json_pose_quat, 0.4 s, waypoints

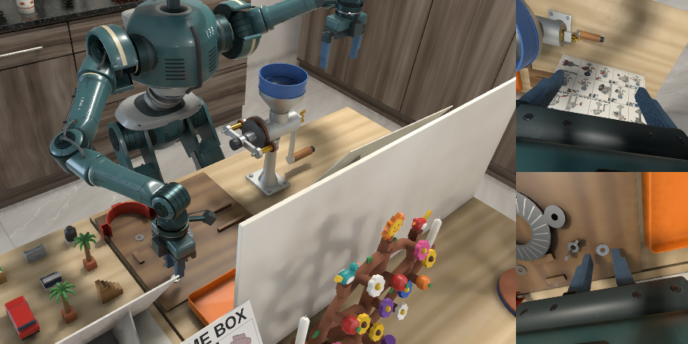R 561 -343 826, -1 0 -100, 100 -1 -1, 30. L 440 264 1150, 0 0 -100, 0 100 0, 110. Base. Camera 1192 -697 1682, -58 54 -62, 64 77 7
{"right": {"position": [0.561, -0.343, 0.826], "rotation": [0.001, -0.711, -0.704, 0.003], "gripper": 0.030}, "left": {"position": [0.440, 0.264, 1.150], "rotation": [0.000, -0.001, 1.000, 0.000], "gripper": 0.110}, "base": [0.000, 0.000, 0.000]}

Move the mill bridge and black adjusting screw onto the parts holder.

{"right": {"position": [0.526, -0.301, 0.892], "rotation": [0.142, -0.793, -0.589, -0.053]}, "left": {"position": [0.440, 0.265, 1.150]}}
